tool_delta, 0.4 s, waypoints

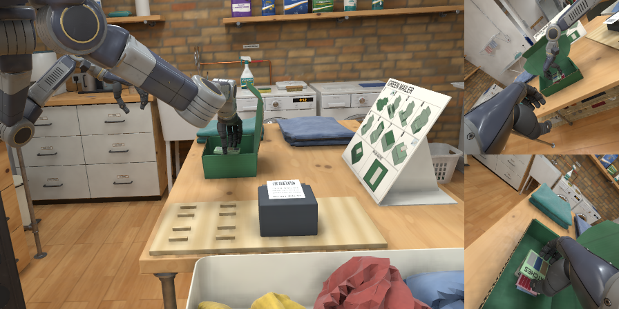R -39 358 1320, -1 100 1, 9 -1 100, 50, tips 15 13 124, 21 78 125, 4 79 125, -13 75 121, -27 74 109. L -333 210 1334, 20 98 4, -97 21 -14, 36, tips 15 -21 124, 22 -72 125, 4 -72 125, -12 -73 122, -28 -75 110. Base. Camera 1283, -1 28 96, 100 5 0

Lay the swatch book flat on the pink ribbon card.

R498499519499499500485t501517498i499490499m500494499r500500500l500500500 L501500500t500500500i500500500m500501500r500500500l500501500 B500500500
